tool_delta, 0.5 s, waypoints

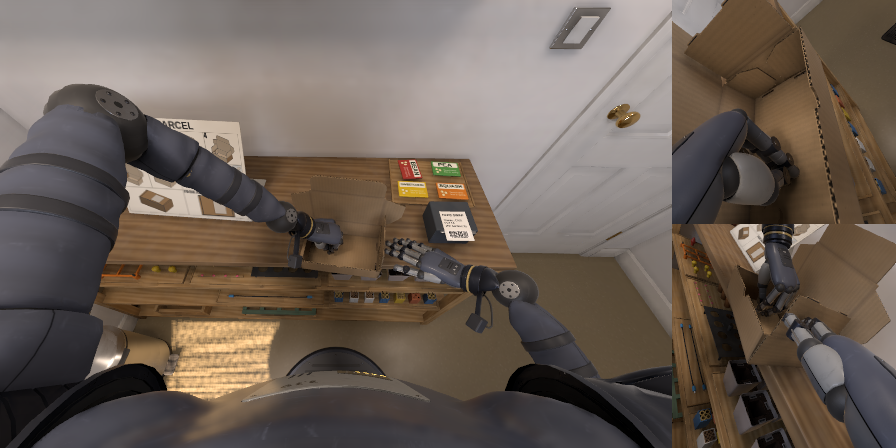R 199 596 235, -30 94 14, -70 -31 64, 30, tips 55 104 75, 27 143 97, 4 154 101, -17 145 97, -39 121 88. L -20 630 334, -1 100 9, -99 0 -17, 0, tips 13 -49 121, 21 -47 124, 5 -52 125, -13 -51 122, -28 -53 109. Base. Head 0 56. Camera 1467, 0 83 56, 100 0 0

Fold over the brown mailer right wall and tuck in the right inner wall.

R489505493505501487499t501500500i500500499m500501499r500500500l499502497 L501503509499500500500t508470480i498518489m500511494r500500500l500499500 B500500500
